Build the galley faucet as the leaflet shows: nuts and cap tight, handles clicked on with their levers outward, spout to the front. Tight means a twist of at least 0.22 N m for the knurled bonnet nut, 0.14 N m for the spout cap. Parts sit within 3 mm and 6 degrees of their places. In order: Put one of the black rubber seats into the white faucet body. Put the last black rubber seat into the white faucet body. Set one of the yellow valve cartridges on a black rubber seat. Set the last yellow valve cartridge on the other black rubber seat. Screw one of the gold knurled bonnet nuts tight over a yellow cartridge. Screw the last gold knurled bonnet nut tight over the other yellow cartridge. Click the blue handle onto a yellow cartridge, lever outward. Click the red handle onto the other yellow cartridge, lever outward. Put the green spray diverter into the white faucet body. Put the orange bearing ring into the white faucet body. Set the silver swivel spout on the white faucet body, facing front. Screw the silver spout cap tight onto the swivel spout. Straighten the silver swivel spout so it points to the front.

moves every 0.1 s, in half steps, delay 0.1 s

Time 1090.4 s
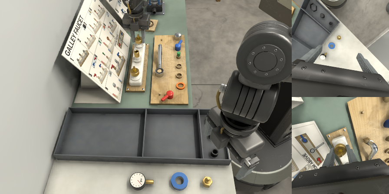C552 R479675469500600500598500480035e514593516 L536635310500600500543500410110e595559299

hold
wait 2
R500500500500506500500e500492500
R500500500500512500500
R500500500500516500500e500490500
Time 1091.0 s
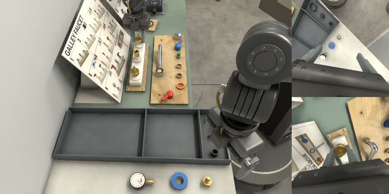C552 R479675469500600500598500478035e514593516 L536635310500600500543500410110e595559299

R500500500500518500500
R500500500500520500500e498490499
R500500500500520500500
R502500501500520500500e500490500
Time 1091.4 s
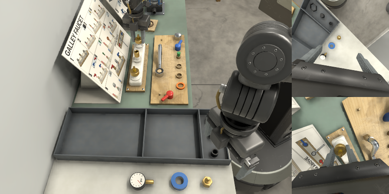C552 R479675469500600500594500466034e514591516 L536635310500600500543500410110e595559299

R502500501500520500500
R502500501500520500500e500488500
R502500501500520500500
R500500500500520500500
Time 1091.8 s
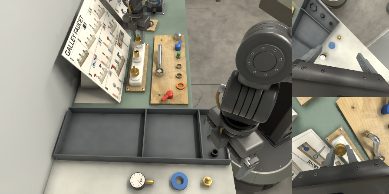C552 R479675469500600500589500453034e514589515 L536635310500600500543500410110e595558299

R500500500500520500500e498492499
R500500500500516500500
R500500500500510500500
R500500500500508500500
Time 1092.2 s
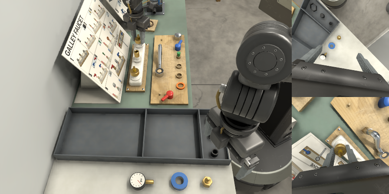C552 R479675469500600500582500443034e513588515 L536635310500600500543500410110e595559299

hold
R502500501500506500500e500492500
R502500501500508500500
R502500501500508500500
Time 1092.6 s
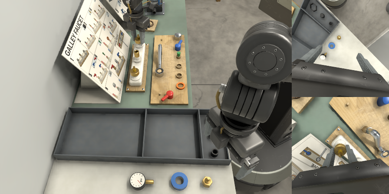C552 R479675469500600500581500441034e513587515 L536635310500600500543500410110e595559299

R502500501500508500500
R500500500500508500500
R500500500500508500500
R500500500500508500500e500492497
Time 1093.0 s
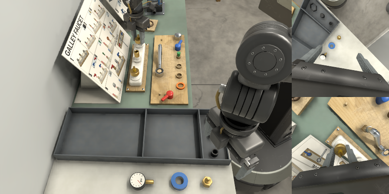C552 R479675469500600500578500438034e513587515 L536635310500600500543500410110e595559299

R500500500500508500500
hold
R500500500500506500500
R502500501500506500500
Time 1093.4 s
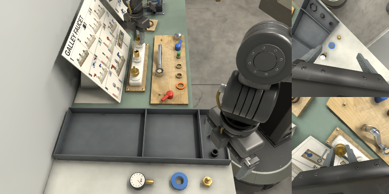C552 R479675469500600500577500436034e513586515 L536635310500600500543500410110e595559299

R502500501500508500500
Re500492497
R502500501500506500500 Le500500500
R500500500500498500500
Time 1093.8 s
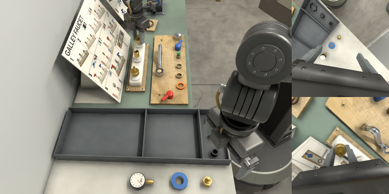C552 R479675469500600500575500434034e513586515 L536635310500600500543500410110e595558299

R500500500500498500500
hold
hold
hold
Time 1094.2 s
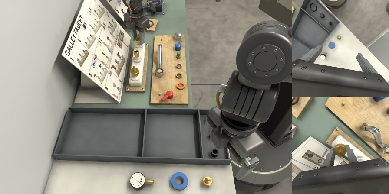C552 R479675469500600500575500434034e513586515 L536635310500600500543500410110e595559299

R500500500500498500516
hold
hold
R500498500500500500500
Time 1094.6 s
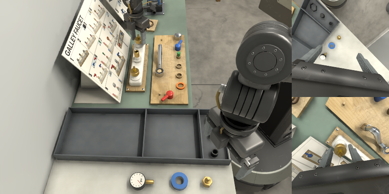C552 R479675469500600500575500434050e513586515 L536635310500600500543500410110e595559299

hold
hold
hold
R502484501500498500500e502482501
R502466501500494500500e502464501
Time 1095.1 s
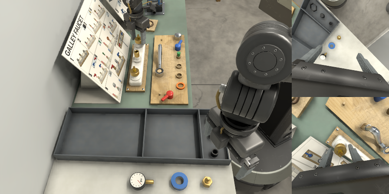C552 R479675469500600500575500434050e513586515 L536635310500600500543500410110e595559299

R506444499500492500500e504444501
R511430498500492500500e508432503
R526426499500492500500e515434511
R540430500500494500500e518438516
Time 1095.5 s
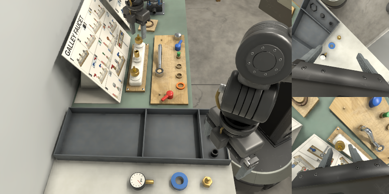C552 R480665469500600499578500438050e514576516 L536635310500600500543500410110e595559299

R562450500501494498500e521452523
R577470500501492498500
R587492497501492498500
R585508495500492500500
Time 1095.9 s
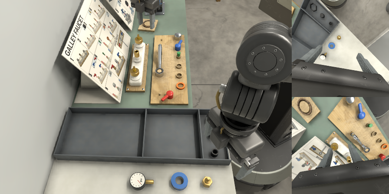C552 R492654469500600500581500442050e518566520 L536635310500600500543500410110e595559299

R582520496500492500500e505506516
R581528497500494497500
R577538497500494497500
R571550498500492500500
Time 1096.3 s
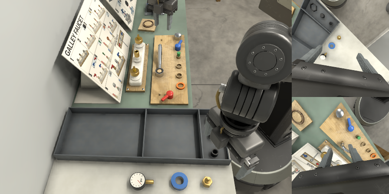C552 R509658468499600500584501446050e520567524 L536635310500600500543500410110e595559299

R560562499500492500500
R547568500498492499500
R530566500500492497500
R518562499500492500500
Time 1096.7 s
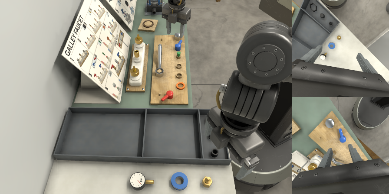C552 R522670468499600500587500451050e517575522 L536635310500600500543500410110e595559299

R510548500500494500500
R504534501500494500500
R502518501
hold
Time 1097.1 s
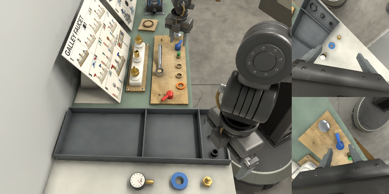C552 R524680468500600500590500456050e516582520 L536635310500600500543500410110e595559299

hold
hold
R500504500
R500510500
R499516502
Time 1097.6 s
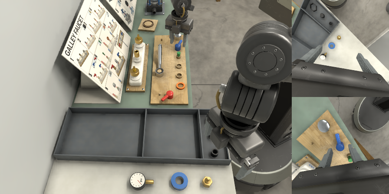C552 R524681468500600500590500456050e516583520 L536635310500600500543500410110e595559299

R499522502500502500500
R502522501
R500520500
R500514500
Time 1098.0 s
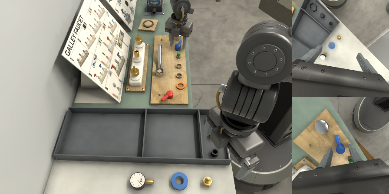C552 R524685468500600500589500455050e515586520 L536635310500600500543500410110e595559299

R500510500
hold
R500502500
hold
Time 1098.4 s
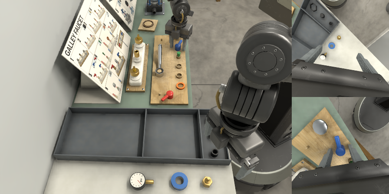C552 R524688468500600500589500455050e515588519 L536635310500600500543500410110e595559299

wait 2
R500500500500502500460
R500500500500502500460
R500500500500500500460
R500500500500500500460
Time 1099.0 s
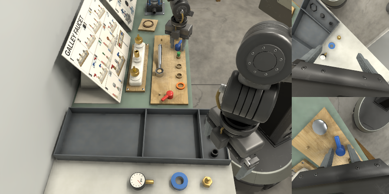C552 R524688468500600500589500454036e515588519 L536635310500600500543500410110e595559299

R502500501500500500471
hold
hold
R500500500
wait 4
R500486500500494500500
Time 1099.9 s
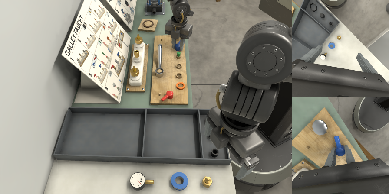C552 R524688468500600500589500455027e515588519 L536635310500600500543500410110e595559299

R498468499500490500500
R493448500500488500500
R487436501500490500500
R477430501500490500500e510450510
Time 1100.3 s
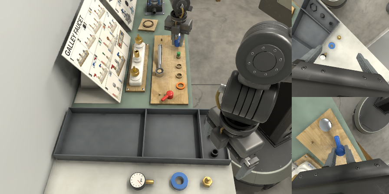C552 R523680468500600500592500461027e516584521 L536635310500600500543500410110e595559299

R467432501500488500500
R457436501500488500500
R449440502501488498500
R443450503501490498500
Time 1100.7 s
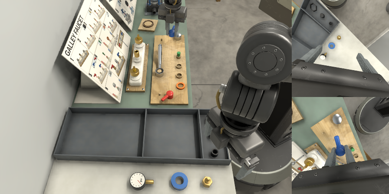C552 R516666468500600500595500468027e518575524 L536635310500600500543500410110e595559299

R437456501500488500500
R432462502502488501500
R430468501502488501500e498476486
R427476501500490503500
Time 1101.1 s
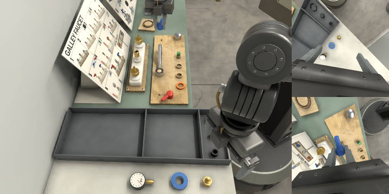C552 R502657469500600500597500477027e519570524 L536635310500600500543500410110e595559299

R426484500499490502500
R424496502500488500500
R426510503502488501500
R442528502500490503500
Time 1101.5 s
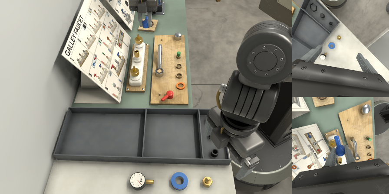C552 R487655469501600500599499485027e517567519 L536635310500600500543500410110e595559299

R461540499500490503500
R481538499499488502500
R494530501500488500500
R499518502
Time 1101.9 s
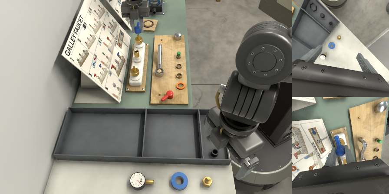C552 R479662469500600500600500493027e515571514 L536635310500600500543500410110e595559299

hold
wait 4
R501500498
R501502498e500494497
R501504498
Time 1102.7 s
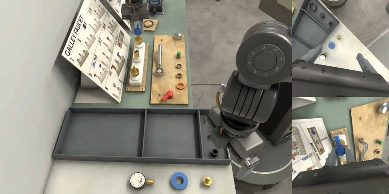C552 R479664469500600500600500495027e514572514 L536635310500600500543500410110e595559299

R500506500
R502508501
R502508501
R500510500
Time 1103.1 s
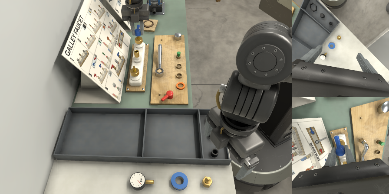C552 R479665469500600500600500495027e514572513 L536635310500600500543500410110e595559299

R500510500
R500508500
R500508500
R500508500
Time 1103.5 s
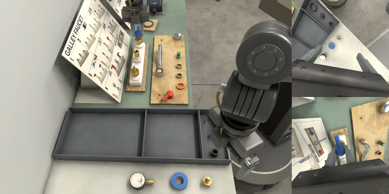C552 R479667469500600500600500495027e514573513 L536635310500600500543500410110e595559299

R500506500
R500504500
hold
R501504498
hold
R500500500
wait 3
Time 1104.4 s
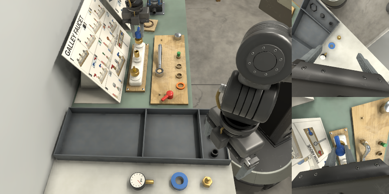C552 R479668469500600500600500495027e514574513 L536635310500600500543500410110e595559299

hold
hold
R501502498
R501504498
R501506498
R501508498
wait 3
R501506498
R501502498
R501500498
R501496498
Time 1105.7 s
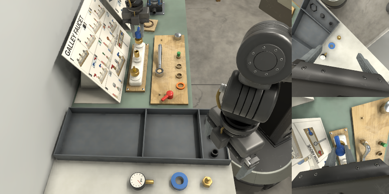C552 R479668469500600500600500495027e514574513 L536635310500600500543500410110e595559299

hold
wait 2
R501496498500500500520
hold
hold
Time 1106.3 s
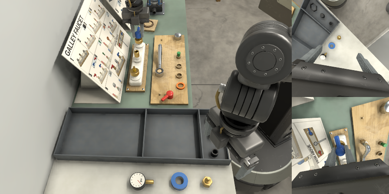C552 R479668469500600500600500495027e514574513 L536635310500600500543500410110e595559299

hold
hold
hold
hold
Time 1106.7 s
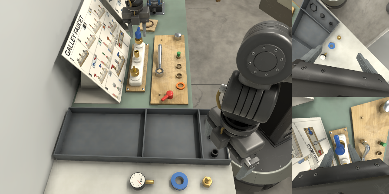C552 R480667469500600500600500495047e514574513 L536635310500600500543500410110e595559299

hold
hold
R502488501
R501476498500498500500
R502462494499490502500
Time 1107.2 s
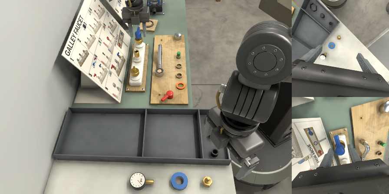C552 R480667469500600500600500495047e514573513 L536635310500600500543500410110e595559299

R505452489500482500500
R510450480500472500500
R515452469500464500500
R521462458500460500500
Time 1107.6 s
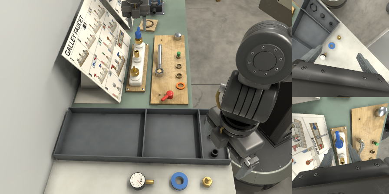C552 R480658467500600500600500507047e515568513 L536635310500600500543500410110e595559299

R524472453501460498500
R525482449501460498500e496476462
R525486446500460500500
R525490446500460500500
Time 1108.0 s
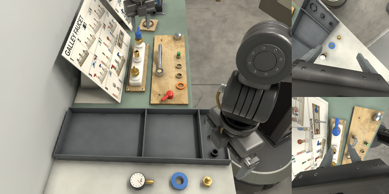C552 R485652457500600500594500535047e514563507 L536635310500600500543500410110e595559299

R525494446500460500500
R526500444500460500500
R524502443500462500500
R524502443500460500500
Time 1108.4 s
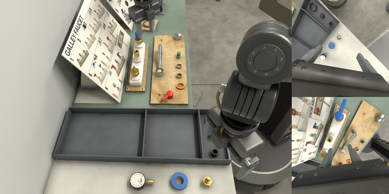C552 R490650446500600500580500561047e513561499 L536635310500600500543500410110e595559299

R524502443500460500500
R526506444500460500500e498492452
R526508444500460500500
R526508444500460500500
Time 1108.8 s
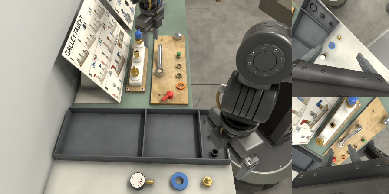C552 R495651434500600501559500581047e512560489 L536635310500600500543500410110e595559299

R526510444498462499500
R526514444498460499500
R523516448500460500500
R521516448500462500500
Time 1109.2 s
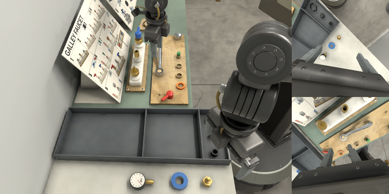C552 R500653422500600500533500594047e512560478 L536635310500600500543500410110e595559299

R522520447499462502500
R522524449499460502500e505506446
R523526452500460500500
R520530453500460500500
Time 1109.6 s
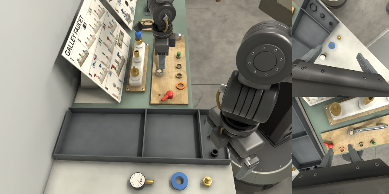C552 R505658412499600500505500600047e512562467 L536635310500600500543500410110e595559299

R519536454500460500500
R518540459500460500500
R516544465500460500500
R514550471498462499500
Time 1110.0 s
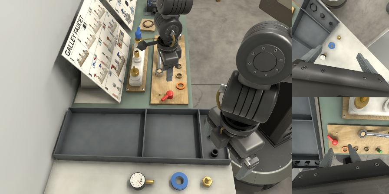C552 R509665402500600501476499597047e514566456 L536635310500600500543500410110e595558299

R509552477497462500500
R506550485499460502500
R501542491500460500500
R501534496500460500500
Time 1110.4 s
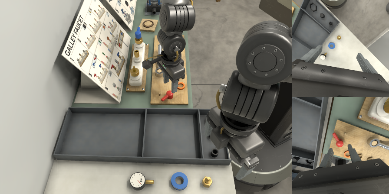C552 R511675397500600500450500586047e515572449 L536635310500600500543500410110e595558299

R501524498500464500500
R502514501500476500500
hold
hold
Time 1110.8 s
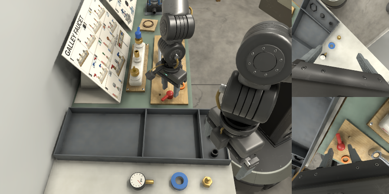C552 R511681396500600500430500572047e515575446 L536635310500600500543500410110e595558299

hold
hold
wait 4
R500504500
R499510502
